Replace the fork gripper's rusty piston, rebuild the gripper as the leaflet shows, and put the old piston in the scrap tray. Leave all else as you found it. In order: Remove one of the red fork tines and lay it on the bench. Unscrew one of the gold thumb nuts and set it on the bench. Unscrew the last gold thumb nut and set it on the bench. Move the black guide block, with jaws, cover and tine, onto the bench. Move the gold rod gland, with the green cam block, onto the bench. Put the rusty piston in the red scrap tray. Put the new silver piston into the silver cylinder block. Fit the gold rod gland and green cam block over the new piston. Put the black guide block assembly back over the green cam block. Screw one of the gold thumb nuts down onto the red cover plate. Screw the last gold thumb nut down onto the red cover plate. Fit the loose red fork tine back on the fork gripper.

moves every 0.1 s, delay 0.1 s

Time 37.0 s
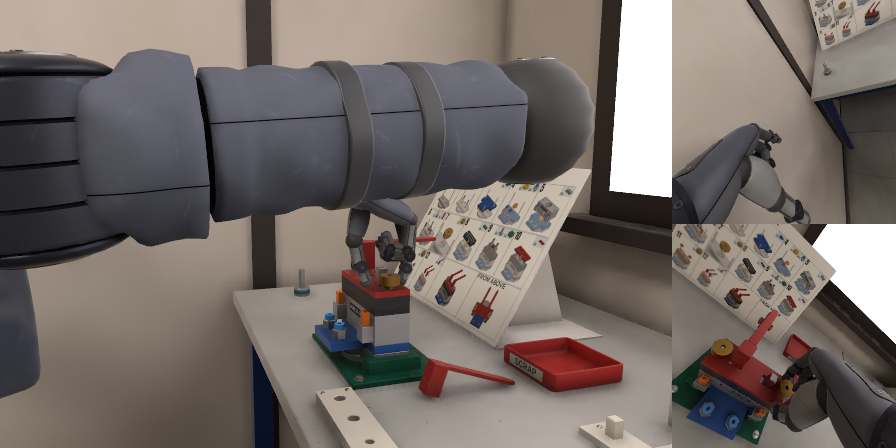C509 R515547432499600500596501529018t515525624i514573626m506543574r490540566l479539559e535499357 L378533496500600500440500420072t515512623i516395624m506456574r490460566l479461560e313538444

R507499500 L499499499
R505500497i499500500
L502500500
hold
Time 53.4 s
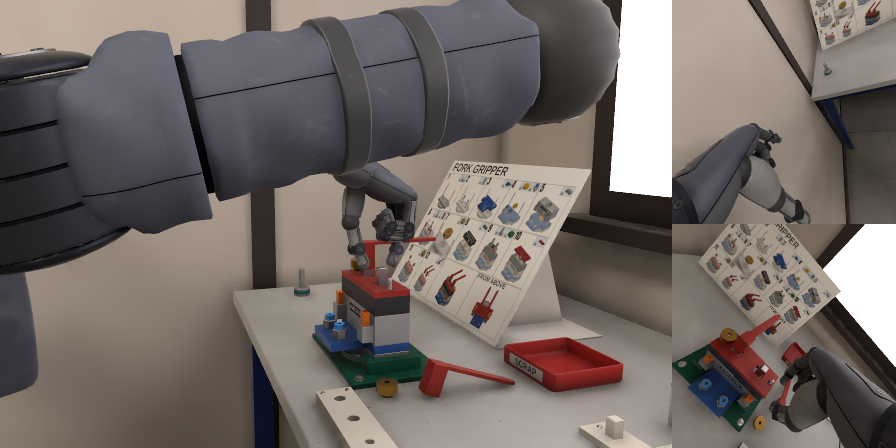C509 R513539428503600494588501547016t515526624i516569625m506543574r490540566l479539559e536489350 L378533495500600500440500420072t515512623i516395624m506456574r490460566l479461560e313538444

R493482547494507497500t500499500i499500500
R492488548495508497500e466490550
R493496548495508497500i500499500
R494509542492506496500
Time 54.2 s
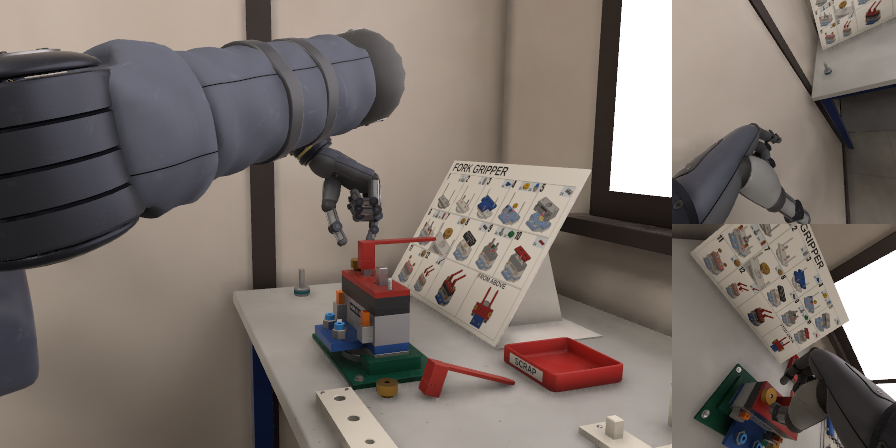C509 R507540461510593466595501531017t515524624i515569626m506543574r490540566l479539560e505488391 L378534496500600500440500420072t515512623i516395624m506456574r490460566l479461560e313538444

R500520502496500498500
R501513500
hold
R500500499
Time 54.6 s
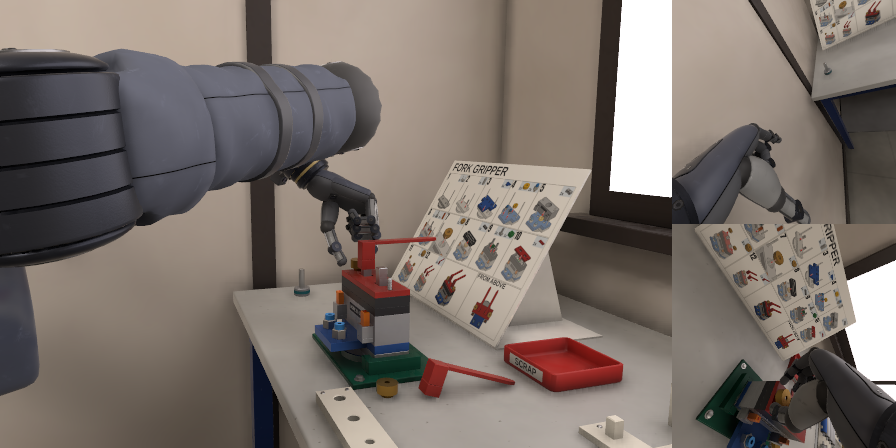C509 R507547462513591459595500530017t515524624i515569626m506543574r490540566l479539560e500495396 L378533496500600500440500420072t515512623i516395624m506456574r490460566l479461560e313538444

hold
hold
hold
R508500506500499500500
R515501509
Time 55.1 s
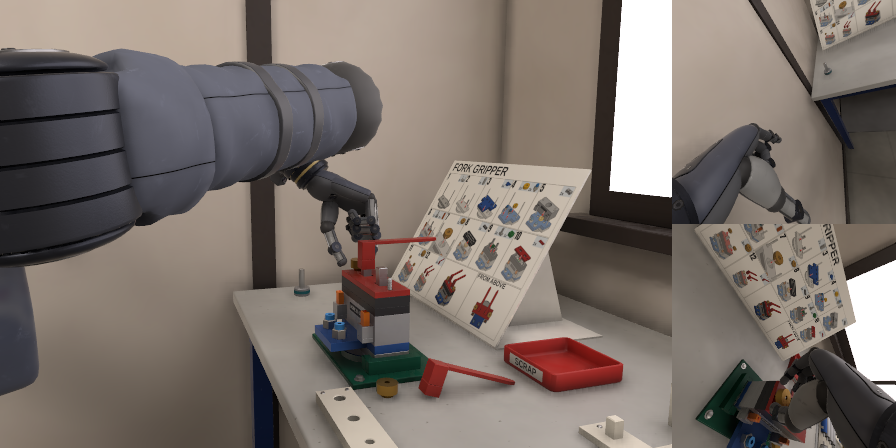C509 R507547462513591460595500530017t515524624i515569626m506543574r490540566l479539560e500495396 L378533496500600500440500420072t515512623i516395624m506456574r490460566l479461560e313538444

R511501499
R504500487
R503500480t498501501
R504501478t494502501
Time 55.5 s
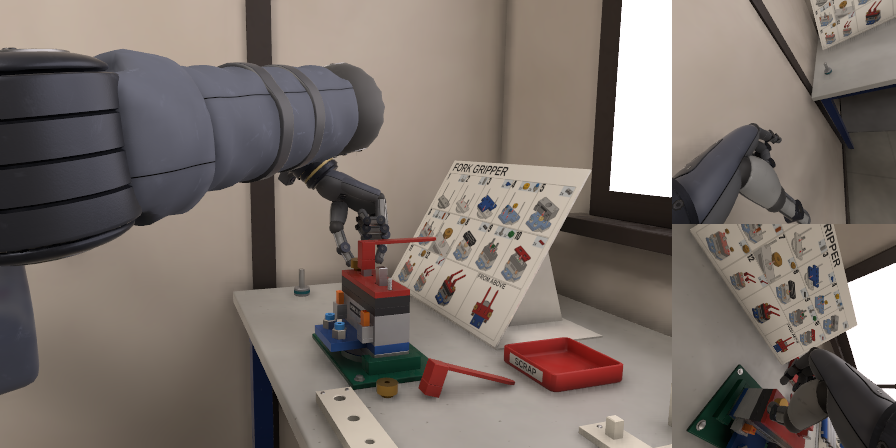C509 R511547462513591460595500531017t520524624i515569626m506543574r490540566l479539560e502495395 L377534496500600500440500420072t515512623i516395624m506456574r490460566l479461560e313538444

R496501481t491504500
R485500488t493507499e502492497
R483500502t499503499
R487499514t502500500
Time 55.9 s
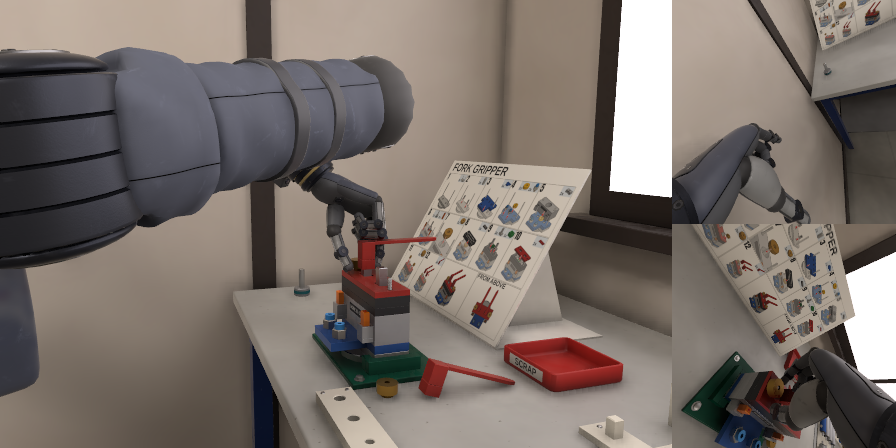C509 R508547455513591460595500531016t513525625i515569626m506543574r490540566l479539560e507493391 L378533495500600500440500420072t515512623i516395624m506456574r490460566l479461560e313538444

R489500518t502499500
R490500519i501493499
R507500517i501491499e488510508 L499500500
R525499511i500494499
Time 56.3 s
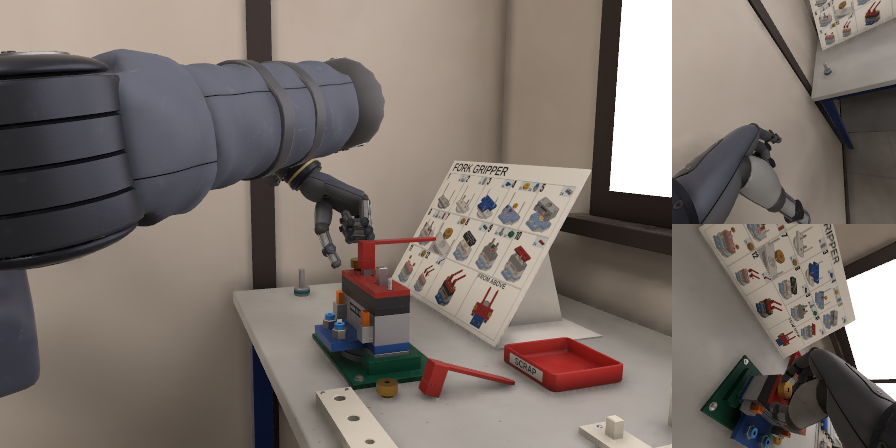C509 R504547461513591460595500531018t515525625i515572626m506543574r490540566l479539560e499494397 L378533496500600500440500420072t515512623i516395624m506456574r490460566l479461560e313538444

R523501497i500499500
R511501485i500501500
R504499480
R504500478
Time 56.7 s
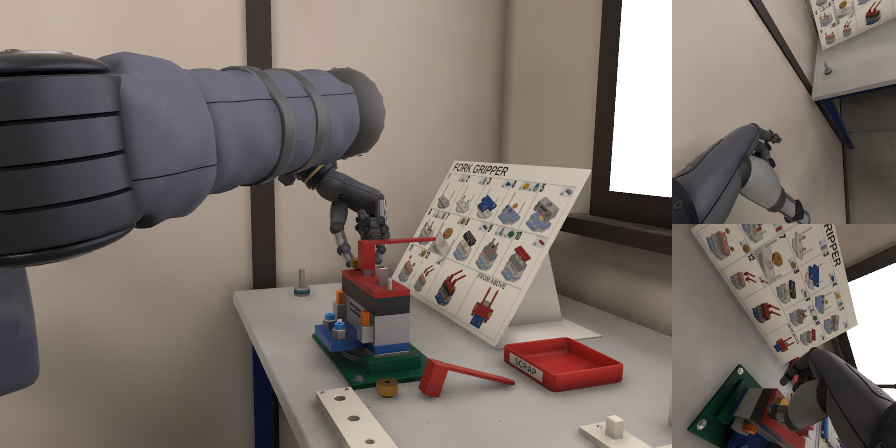C509 R511547463513591460595500531016t518524625i515567625m506543574r490540566l479539560e502496395 L377534496500600500440500420072t515512623i516395624m506456574r490460566l479461560e313538444

R496502481t493504499e512494491 L502499499
R486501489t494506499e501489497
R483500503t498503500e490494506
R486499514t501500500
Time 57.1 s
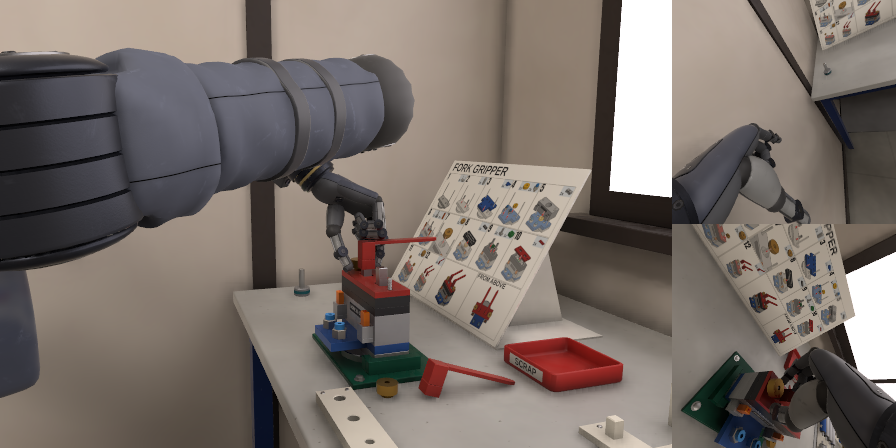C509 R509547455513591460595500531016t514525624i515568626m506544574r490540566l479539560e507493391 L378533495500600500440500420072t515512623i516395624m506456574r490460566l479461560e313538444

R488500518
R490501518i501493499 L499500500
R507500516i501491499
R525499511i500494499e498509503
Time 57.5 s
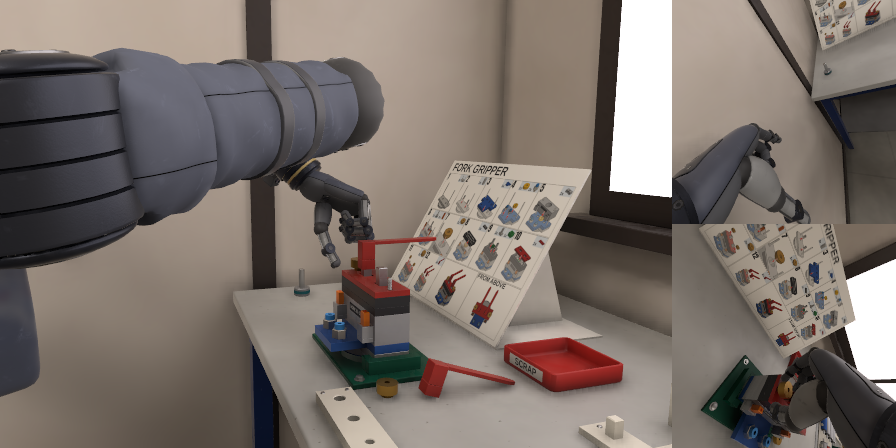C509 R504547461513591460595500531018t515525624i515572626m506544574r490540566l479539560e499494397 L378533496500600500440500420072t515512623i516395624m506456574r490460566l479461560e313538444

R523500498i500499500
R511501486 L503499499
R505499480i500501500
R503501478t494501500
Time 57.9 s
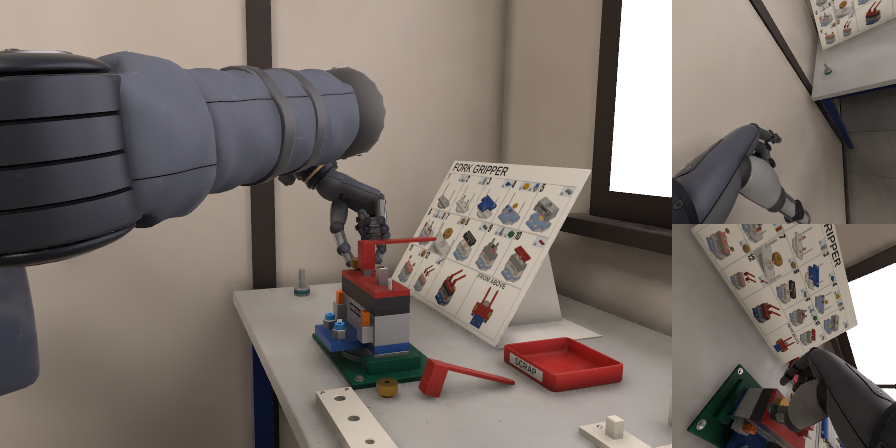C509 R511547463513591460595500531016t518524624i515567625m506543574r490540566l479539560e502496395 L377534496500600500440500420072t515512623i516395624m506456574r490460566l479461560e313538444

R496502480t492504500e513494490 L501499499
R486501488t493506499e501490498
R483500503t499503499e490495506
R486499515t501500500e482501513
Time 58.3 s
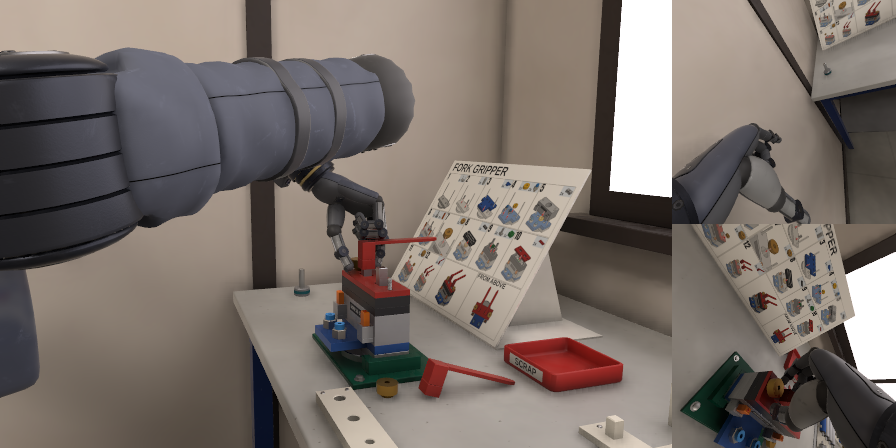C509 R510547455513591460595500531017t514524625i516568625m506544574r490540566l479539560e507493391 L378533495500600500440500420072t515512623i516395624m506456574r490460566l479461560e313538444

R488500518e481505513
R490500518i501493499e481508513 L499500500
R507500516i501491499e487505508
R525500511e497506503
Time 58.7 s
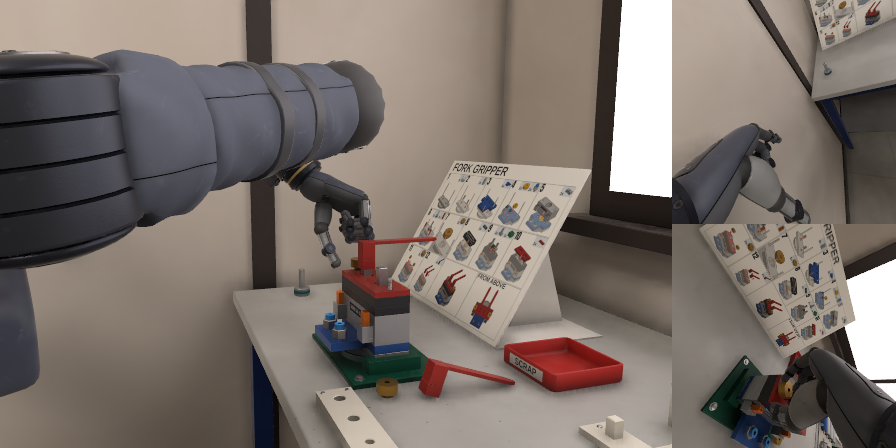C509 R504547462513591460595500531018t514525624i515572626m506544574r490540566l479539560e499495397 L378533496500600500440500420072t515512623i516395624m506456574r490460566l479461560e313538444

R523500498i500499500
R510501485i500501500 L503500500
R504499480
R504501478i499501500 L500499499
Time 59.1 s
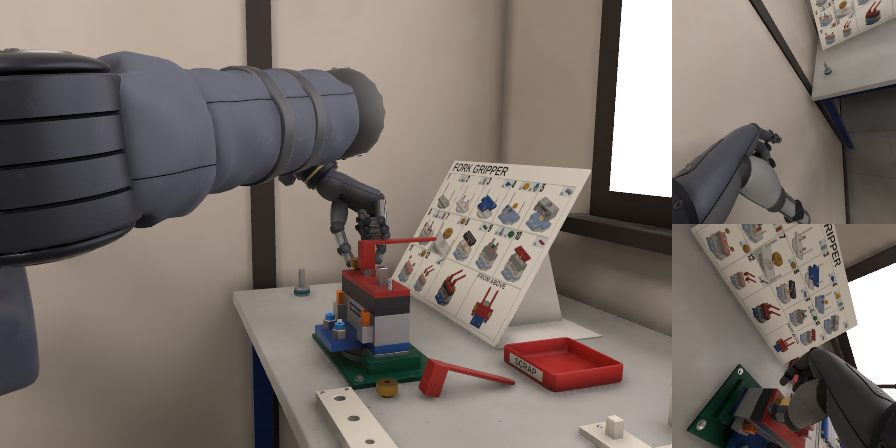C509 R511547462513591460595500531016t520524625i516567625m506543574r490540566l479539560e502496395 L378534496500600500440500420072t515512623i516395624m506456574r490460566l479461560e313538444

R496501481t493504499e512494491
R486501489t494506499e501489497
R483500502t499503499
R486499514t501500500
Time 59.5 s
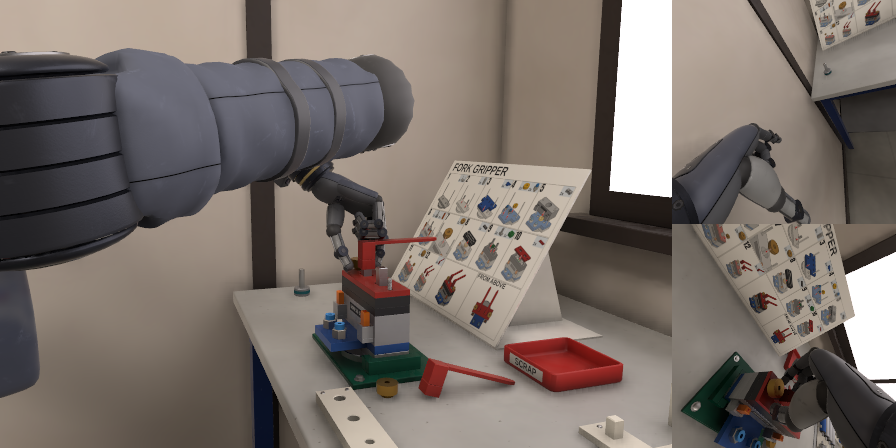C509 R509547455513591460595500531016t514525624i515568625m506544574r490540566l479539560e507493392 L378533495500600500440500420072t515512623i516395624m506456574r490460566l479461560e313538444

R488500518
R490500518i501493499 L499500500
R507500516i502491499
R525499512i501492499e498509501
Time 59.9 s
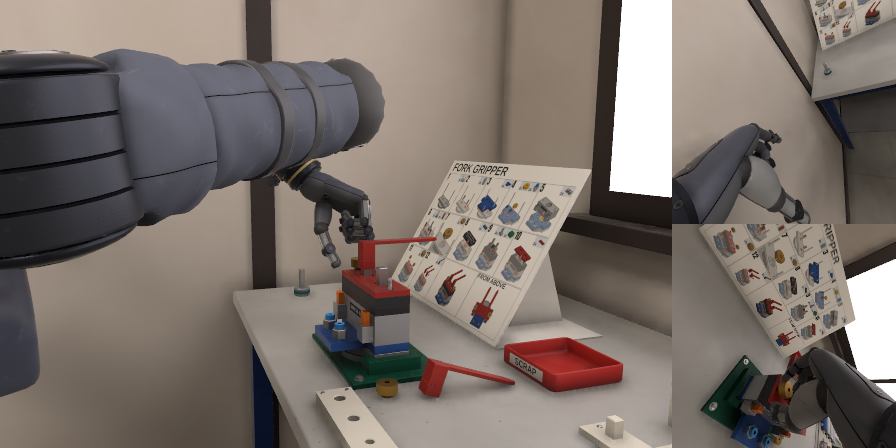C509 R504547461513591460595500531018t515525624i514573626m506543574r490540566l479539560e499494397 L378533496500600500440500420072t515512623i516395624m506456574r490460566l479461560e313538444

R523500498i500499500
R510501485 L503499500
R504500480
R504501478
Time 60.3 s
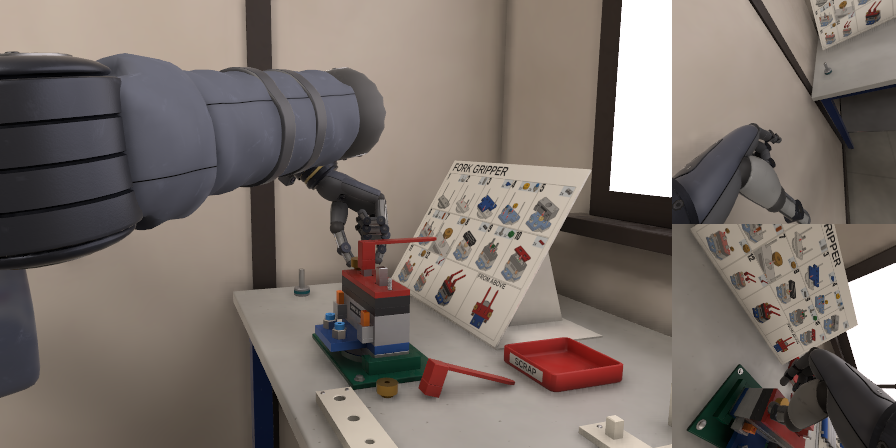C509 R511547462513591460595500531016t520524624i515568625m506543574r490540566l479539560e502496395 L378533496500600500440500420072t515512623i516395624m506456574r490460566l479461560e313538444

R496501481t493503500e513495490
R486501489t494506499e500489499
R483500502t498503500e489489506
R486499514t501501500e482495511
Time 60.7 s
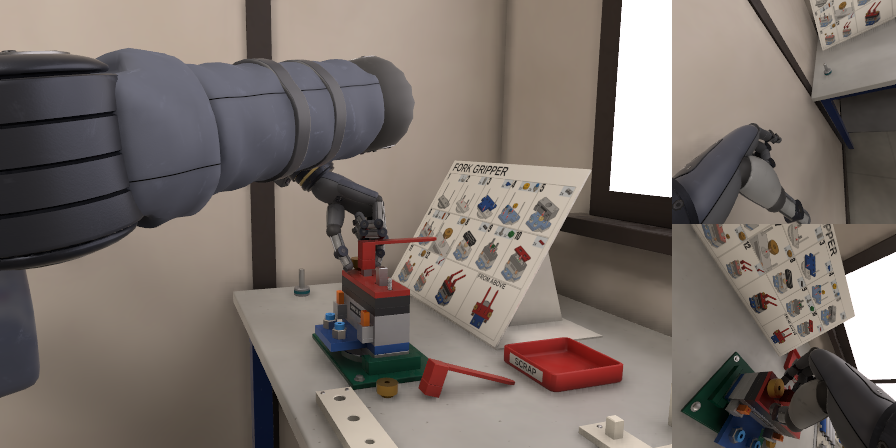C509 R510547455513591460595500531017t515524625i515568625m506543574r490540566l479539560e507493392 L378533496500600500440500420072t515512623i516395624m506456574r490460566l479461560e313538444

R488500518 L499501500
R490500518t501499500 L499501500
R507500516i501491499
R525499512i501493499
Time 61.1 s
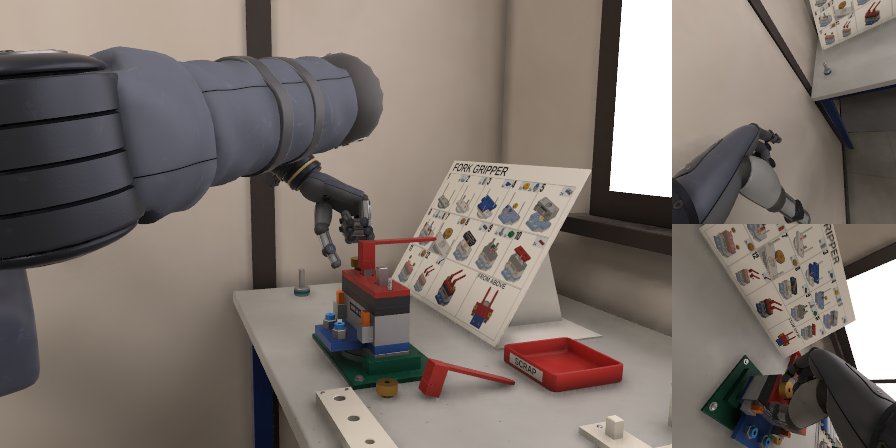C509 R504547461513591460595500531018t515526625i515573626m506543574r490540566l479539560e499493397 L378534496500600500440500420072t515512623i516395624m506456574r490460566l479461560e313539444

R522500499i500498500 L501499499
R510501485i500501500
R505499479 L501499499
R505500478
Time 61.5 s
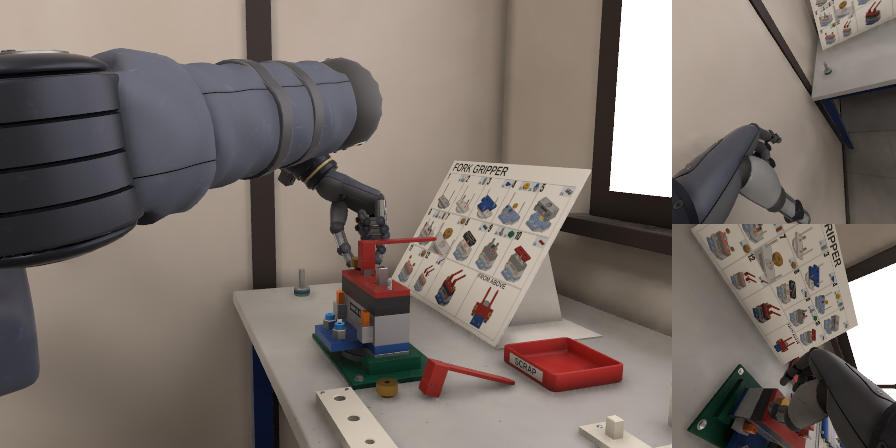C509 R511547462513591460595500531016t520524625i515568625m506543574r490540566l479539560e501493395 L377534496500600500440500420072t515512623i516395624m506456574r490460566l479461560e313539444

R501502485t493504499
R495501494t494506499
R492500500e497497501
R495500501t501501500e497496501
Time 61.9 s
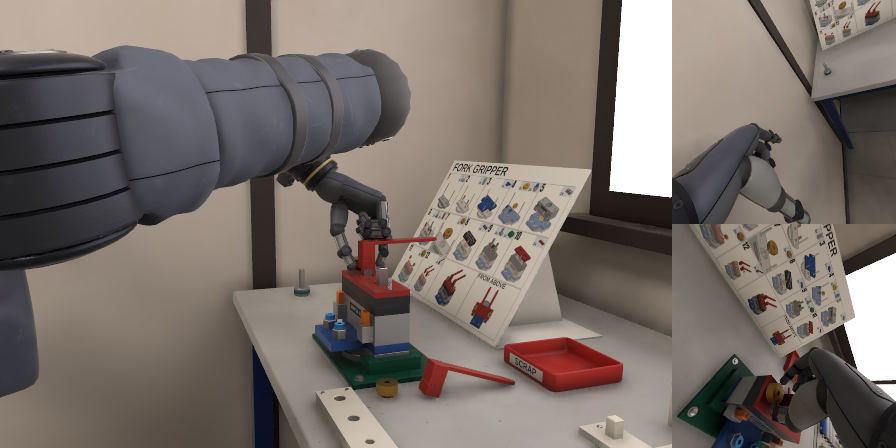C509 R511547456513591460595500531016t514525624i515568625m506544574r490540566l479539560e506493392 L378533495500600500440500420072t515512623i516395624m506456574r490460566l479461560e313538444

hold
Rt502499500
hold
hold
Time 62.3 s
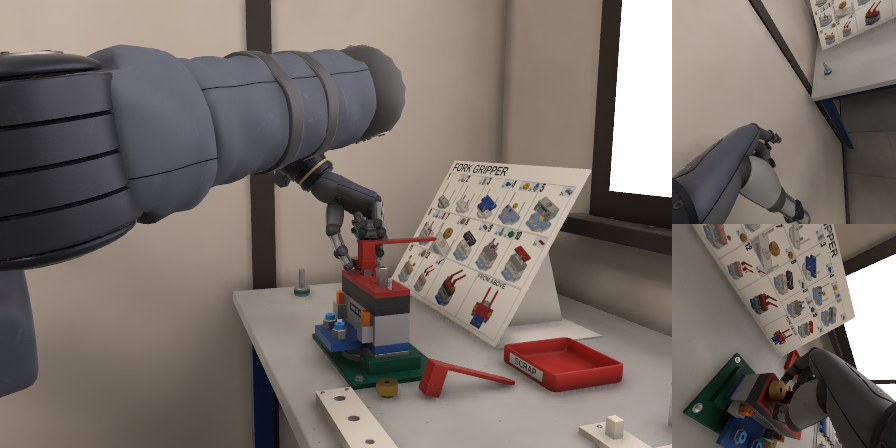C509 R509547456513591460595500531015t515526624i515568625m506544574r490540566l479539560e506492392 L378533496500600500440500420072t515512623i516395624m506456574r490460566l479461560e313538444

hold
R495500496 L500500500
R491500494
R491499503
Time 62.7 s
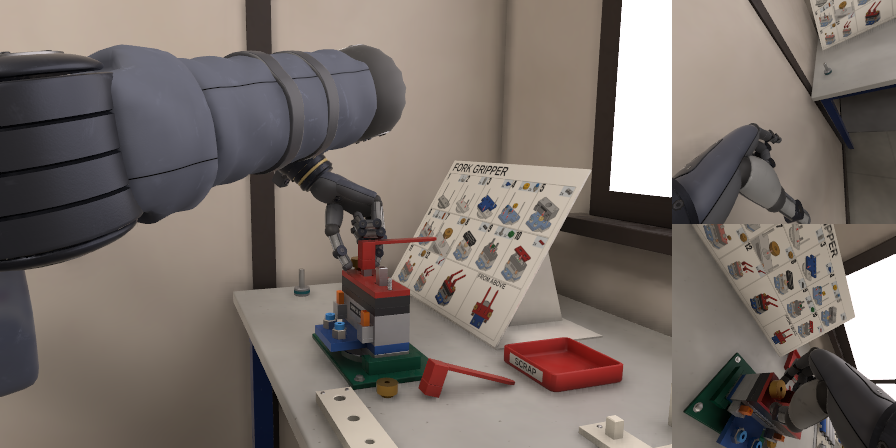C509 R508547456513591460595500531016t515525624i515569625m506544574r490540566l479539560e506492392 L378533496500600500440500420072t515512623i516395624m506456574r490460566l479461560e313538444

R491499513
R489500518
R490500518i501494499e483510512
R507500515i501491499e490511508
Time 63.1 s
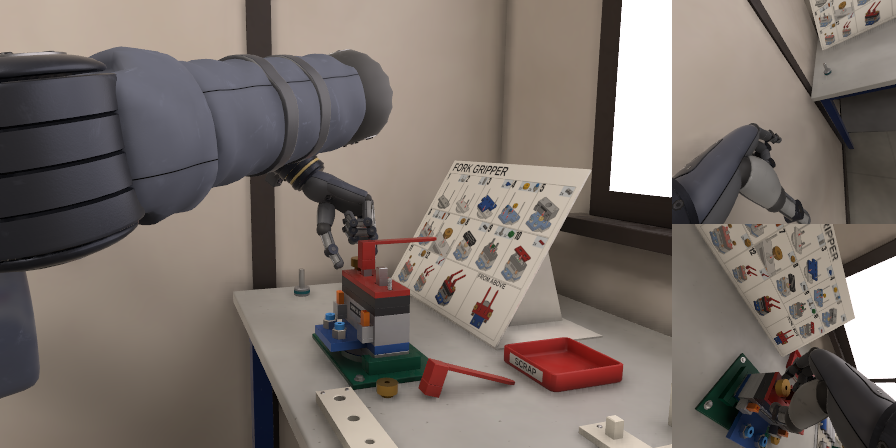C509 R505547459513591460595500531019t515525624i514575626m506544574r490540566l479539560e501493395 L378533496500600500440500420072t515512623i516395624m506456574r490460566l479461560e313538444

R526500510e498505502
R524500498i500499500e508496495
R509501487
R503500481
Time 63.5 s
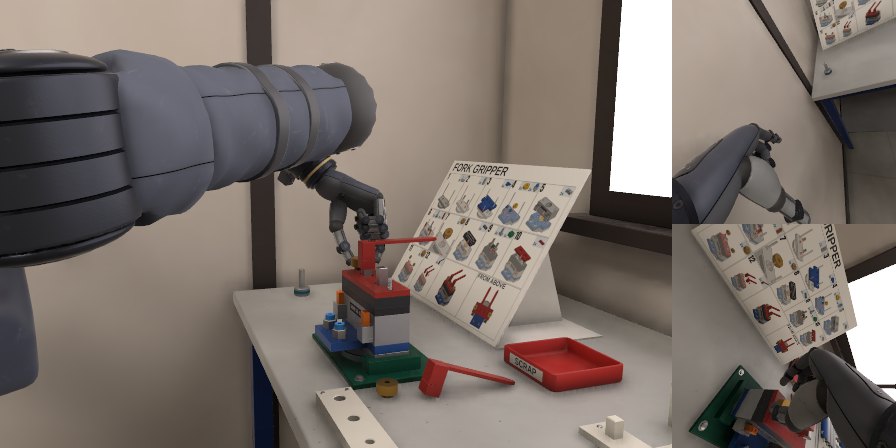C509 R511547464513591460595500531016t517524624i515567625m506543574r490540566l479539560e500495397 L378533496500600500440500420072t515512623i516395624m506456574r490460566l479461560e313538444

R504501478t494501500
R497502480t492504500
R486501488
R482500502t498503500
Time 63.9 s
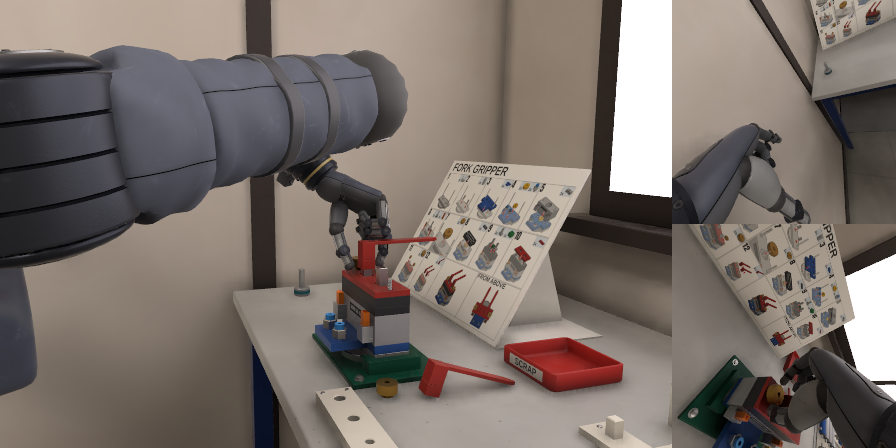C509 R511547457513591460595500531020t517521625i515568625m506543574r490540566l479539560e507493391 L377534496500600500440500420072t515512623i516395624m506456574r490460566l479461560e313538444

R486500515t501500500
R488500519t502499500i500499500
R490500518i501494499 L499500500
R507500515i501492499
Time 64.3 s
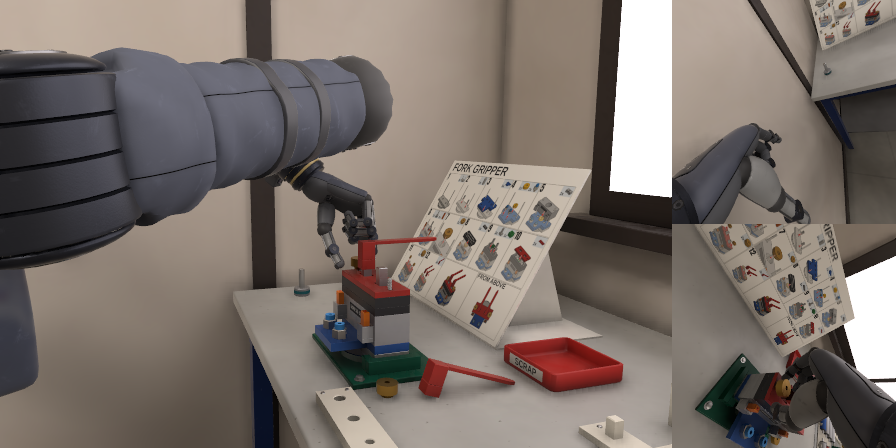C509 R506547458513591460595500531018t514526624i514575626m506544574r490540566l479539560e501494395 L378533496500600500440500420072t515512623i516395624m506456574r490460566l479461560e313538444

R525500511
R523500498i500499500
R510500486 L503500500
R504500480e521492485
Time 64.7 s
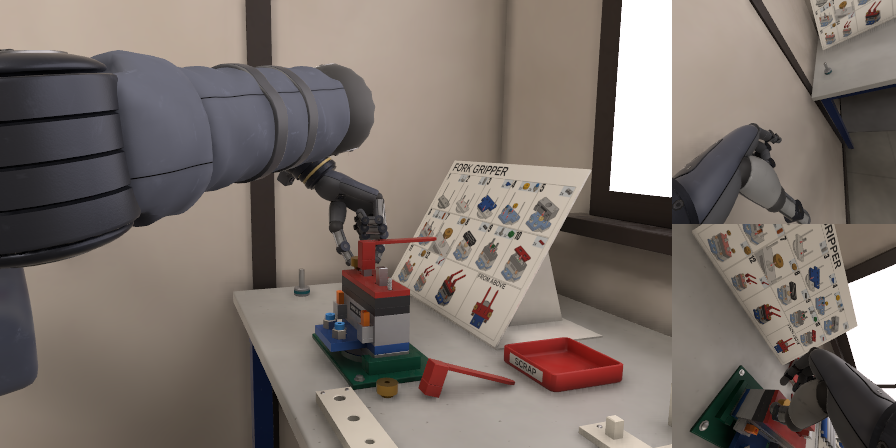C509 R510547464513591460595500531016t515525624i515568625m506543574r490540566l479539560e500495397 L377533496500600500440500420072t515512623i516395624m506456574r490460566l479461560e313539444

R504501477t494501500
R496501480t492503500
R486501489t493506499
R483501503t498503499
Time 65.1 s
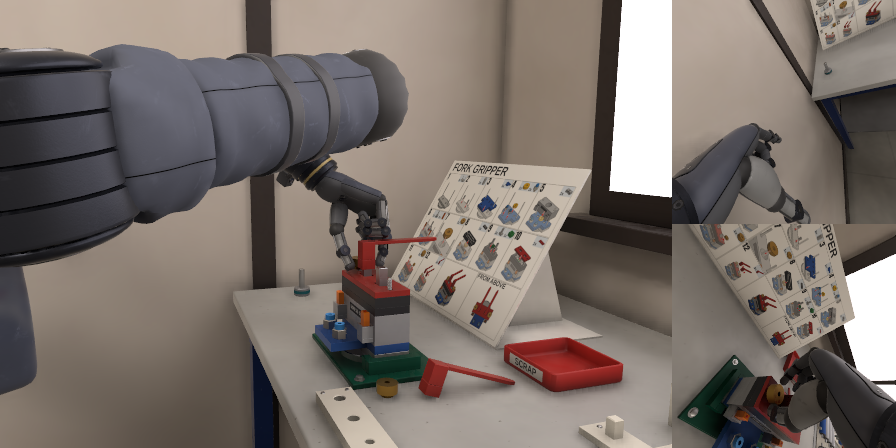C509 R510547456513591460595500531018t515523625i515568625m506543574r490540566l479539560e507493391 L378533496500600500440500420072t515512623i516395624m506456574r490460566l479461560e313538444

R486500514t501500500
R488499518i500499500
R490500518i501494499 L499500500
R507500516i501491499
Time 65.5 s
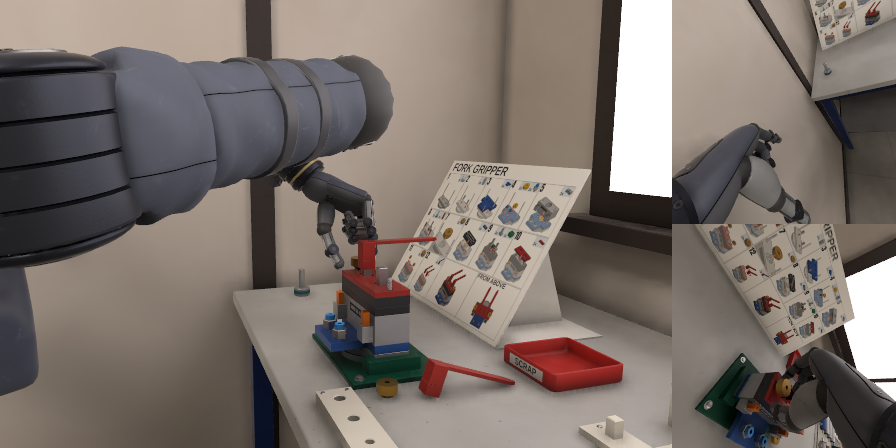C509 R505547459513591460595500531019t514525624i514575626m506544574r490540566l479539560e502494395 L378533496500600500440500420072t515512623i516395624m506456574r490460566l479461560e313538444

R525499512
R523500498i500499500
R510501485 L502499499
R504500480e521493485 L501499499
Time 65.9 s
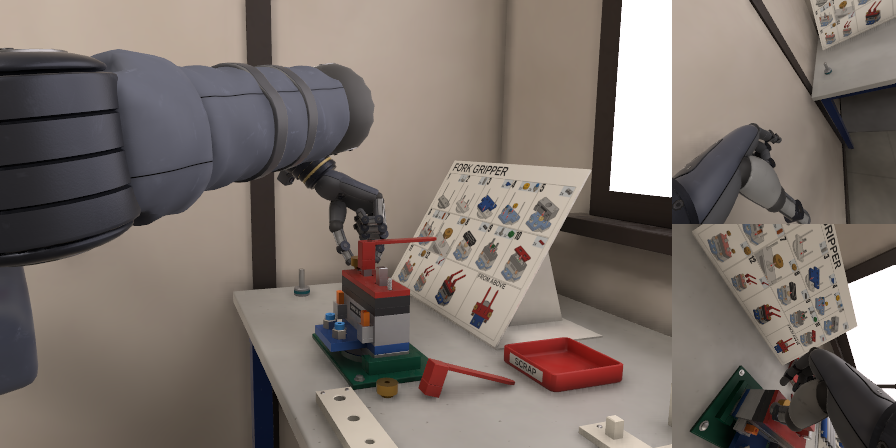C509 R511547464513591460595500531016t516525625i515567625m506543574r490540566l479539560e500495397 L377534496500600500440500420072t515512623i516395624m506456574r490460566l479461560e313539444

R504501477e520492485
R497502480t493504499e514497490
R486501489t494506499e503499498
R483500503t499503499
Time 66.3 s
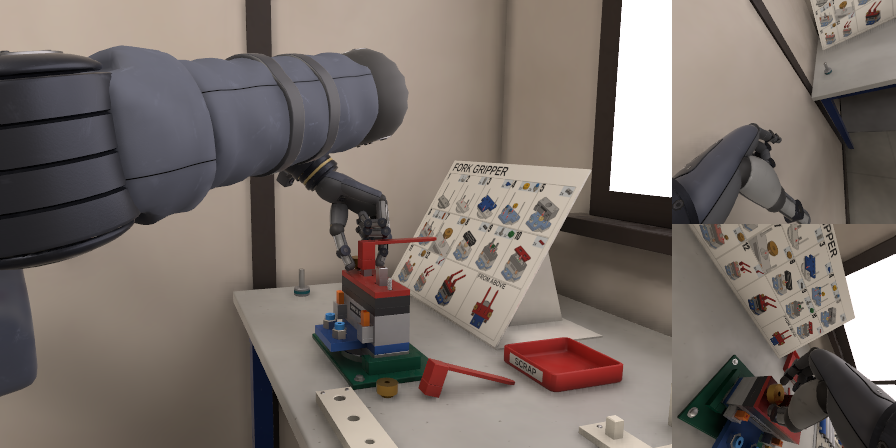C509 R510547456513591460595500531018t515523625i515568625m506543574r490540566l479539560e507493391 L377533495500600500440500420072t515512623i516395624m506456574r490460566l479461560e313538444

R486499515t501500500
R488500518
R490500518i501494499
R507500516i501491498 L499500500
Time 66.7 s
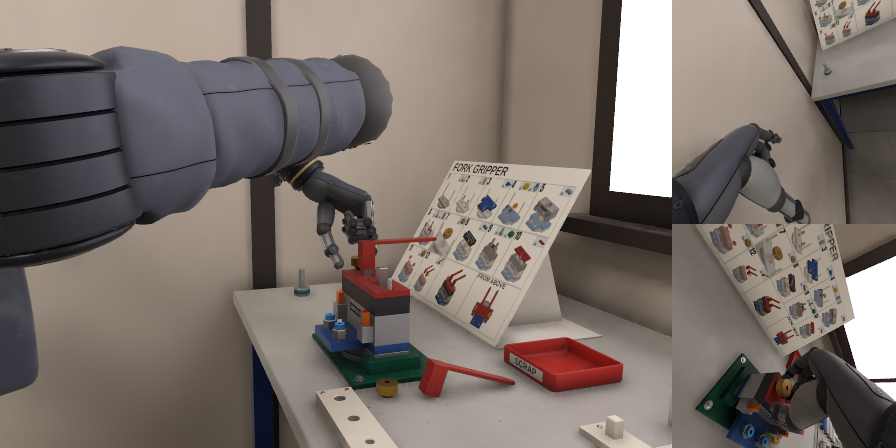C509 R505547459513591460595500531019t515526624i514575626m506544574r490540566l479539560e502494395 L378533496500600500440500420072t515512623i516395624m506456574r490460566l479461560e313538444

R525499511
R523500498i500499500
R510500486 L502499499
R504500480i500501501
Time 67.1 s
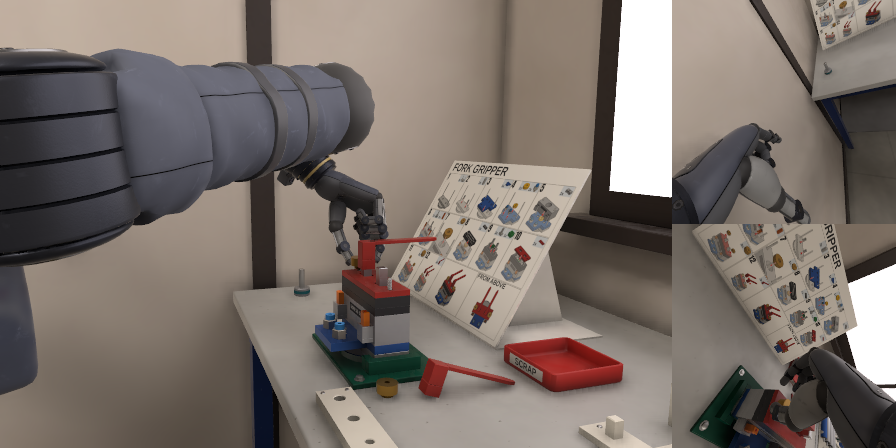C509 R511547464513591460595500531016t516525624i515567625m506543574r490540566l479539560e500495397 L377534496500600500440500420072t515512623i516395624m506456574r490460566l479461560e313539444

R504501477e520493486
R496501480t492503500
R486500489t493506499
R483500503t498503500
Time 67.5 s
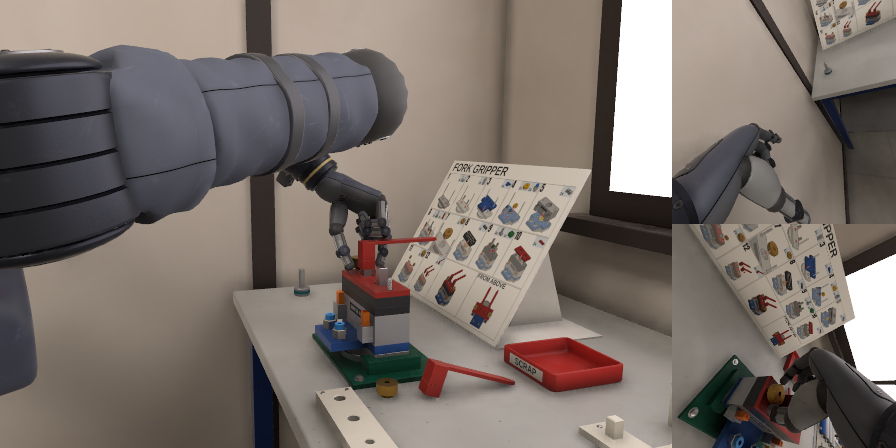C509 R510547456513591460595500531018t516523625i515569626m506543574r490540566l479539560e507493391 L377533495500600500440500420072t515512623i516395624m506456574r490460566l479461560e313538444

R487500514t501500500
R488500518 L499501501
R490500518i501494499
R507500516i501491498e488510509 L499500500
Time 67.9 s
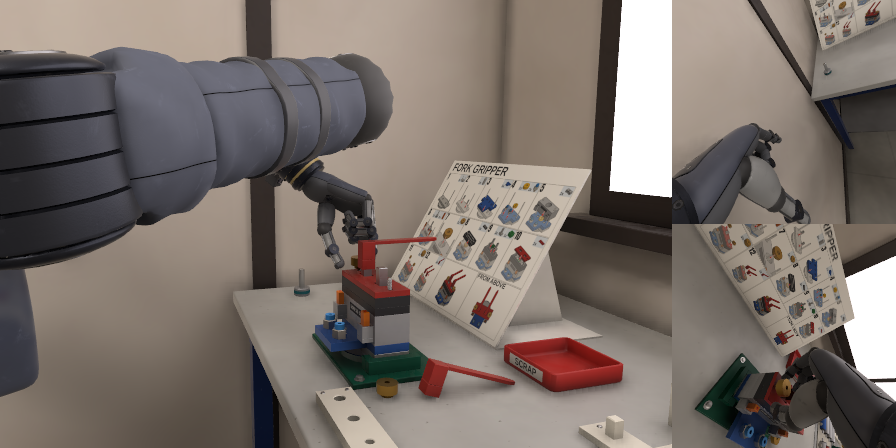C509 R505547459513591460595500531019t514525624i514575626m506544574r490540566l479539560e502494395 L378533496500600500440500420072t515512623i516395624m506456574r490460566l479461560e313538444

R525500512
R523501498i499499500
R510500485 L502499499
R504499480 L501500499
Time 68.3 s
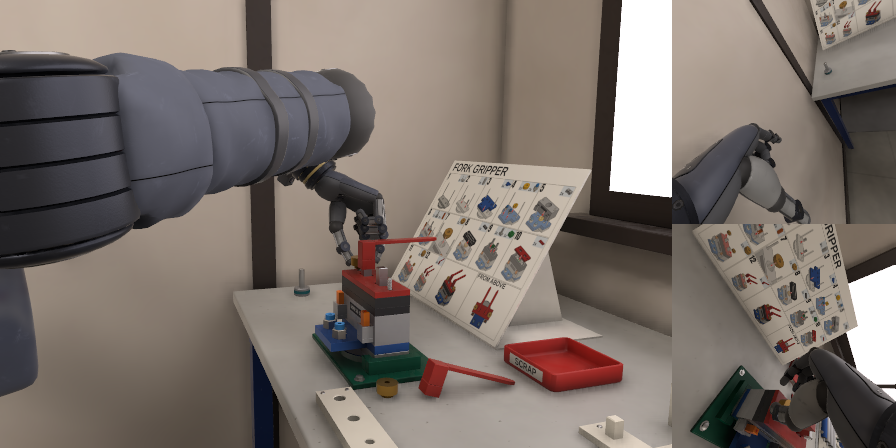C509 R511547464513591460595500531016t516525625i515567625m506543574r490540566l479539560e500496397 L377533496500600500440500420072t515512623i516395624m506456574r490460566l479461560e313539444

R504501478
R496502480t491503500
R486501488t493506499e505505497
R483500503t498503499e492504506
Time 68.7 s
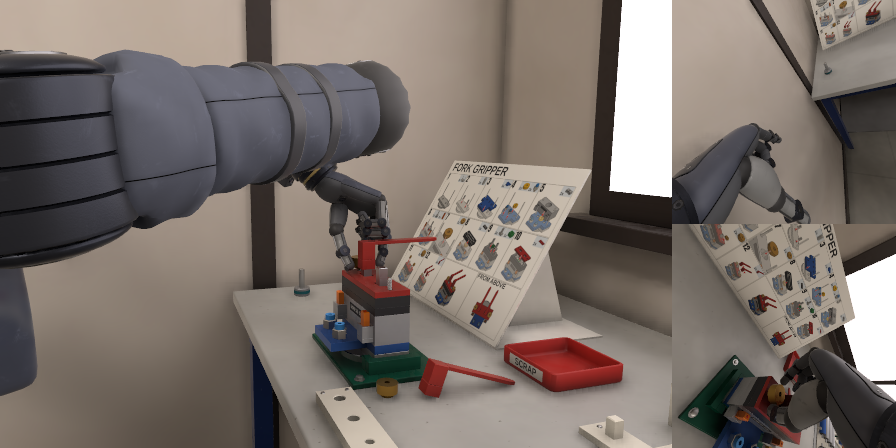C509 R510547456513591460595500531018t515523625i515568625m506543574r490540566l479539560e508495391 L377534496500600500440500420072t515512623i516395624m506456574r490460566l479461560e313539444

R486500515t501501500e483503512
R488499518t502499500i501499500e480501513 L499500501
R489500517i502494499 L499500500
R500500509i501491499
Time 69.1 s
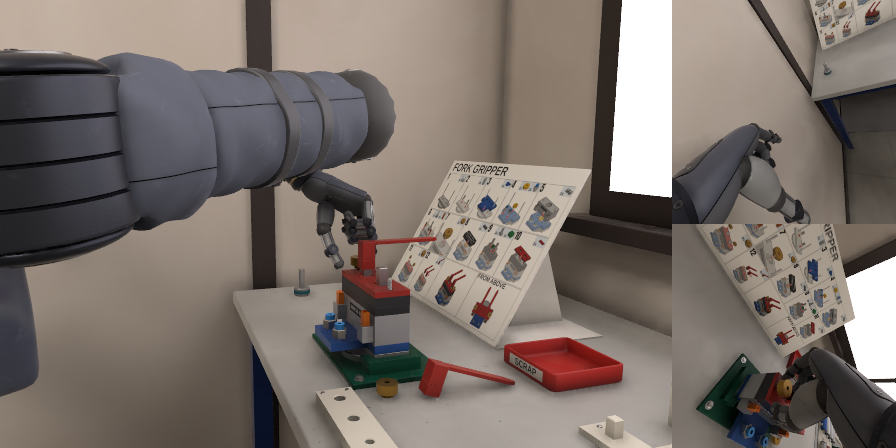C509 R505547460513591460595500531019t514526624i514575626m506544574r490540566l479539560e502497395 L378534496500600500440500420072t515512623i516395624m506456574r490460566l479461560e313538444

R513499501
R514500499i499499500 L501499499
R507500499 L503499500
Ri500502500
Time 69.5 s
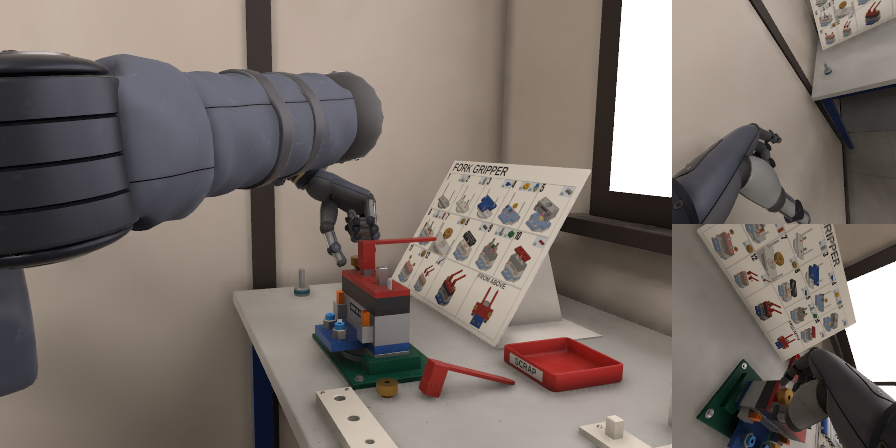C509 R507547462513591460595500531015t515525624i515567625m506543574r490540566l479539560e501497396 L377533495500600500440500420072t515512623i516395624m506456574r490460566l479461560e313539444

Ri500501500 L499500500
hold
hold
hold
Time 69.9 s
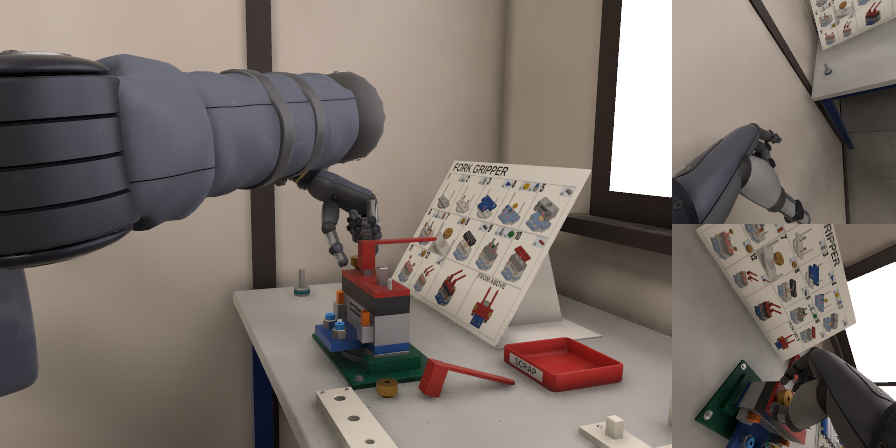C509 R508547462513591460595500531016t515525624i515568625m506544574r490540566l479539560e501497396 L378533496500600500440500420072t515512623i516395624m506456574r490460566l479461560e313538444

hold
R507500505
R514500509
R510501500
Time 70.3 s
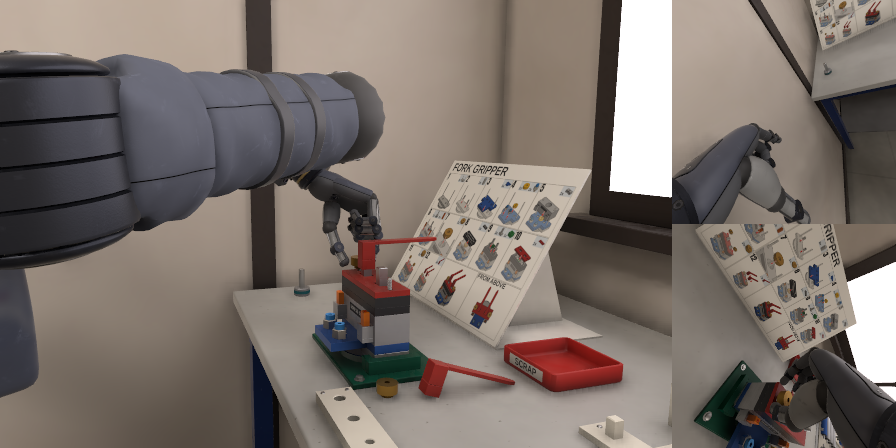C509 R509547463513591460595500531016t515525624i515568626m506544574r490540566l479539560e500497396 L378533496500600500440500420072t515512623i516395624m506456574r490460566l479461560e313538444

R504501487
R504500479
R504500477
R495502479t489498501e513492489
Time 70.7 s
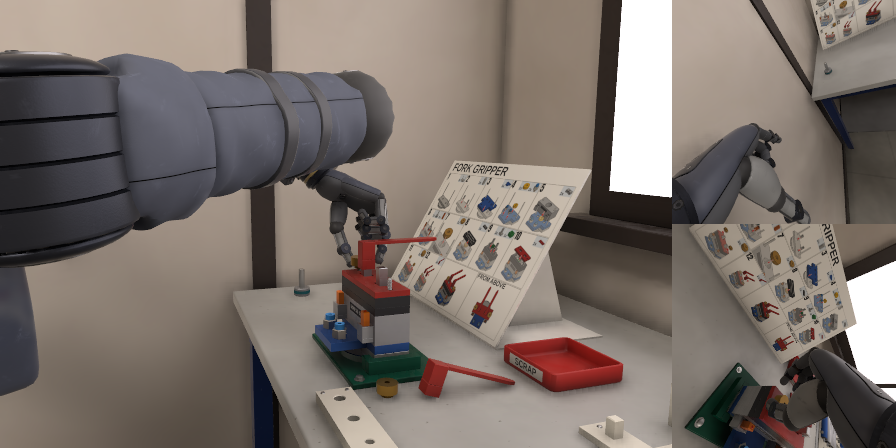C509 R511547461513591461595500532014t525527624i515568626m506544574r490540566l479539560e504497394 L377534496500600500440500420072t515512623i516395624m506456574r490460566l479461560e313538444

R486502483t485497501e503488496
R487501496t486499500 L502498498
R489500513t497500500 L500500500
R488500520t501501500
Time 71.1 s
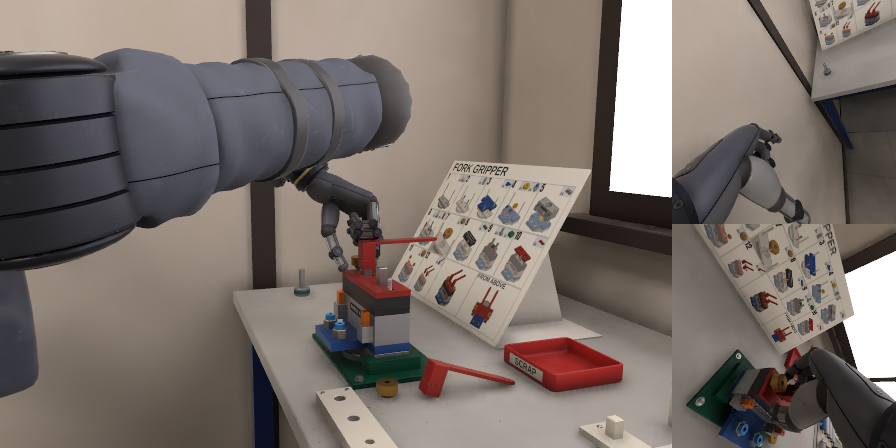C509 R507547455513591460595500531018t514524624i515570626m506544574r490540566l479539560e506494392 L378533495500600500440500420072t515512623i516395624m506456574r490460566l479461560e313538445

R487500518500500500500i501495499 L498501501
R499500510500506500500i501491499
R513499501500514500500t501500500i501492499 L499499499
R517499492500517500500i500498500
